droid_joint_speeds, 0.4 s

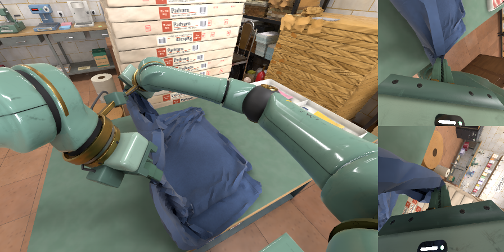R joints 86 22 -74 79 55 -58 -59, 722 -52 1084, 80 33 -50, 23 60 77, 3. L joints 101 23 -78 124 121 -85 85, 324 -42 1091, -4 -46 -89, -66 -65 37, 3. Torso joints 322. Base. Head -25 42. Camera 148 -35 1365, 67 -31 -67, -42 -91 0

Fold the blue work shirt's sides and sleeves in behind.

[-0.01, 0.19, 0.02, 0.10, 0.09, 0.06, -0.11, 0.98, -0.01, -0.25, -0.01, -0.17, -0.07, -0.02, 0.08, 0.99, -0.002, 0.000, 0.074, -0.001, 0.00, 0.00]
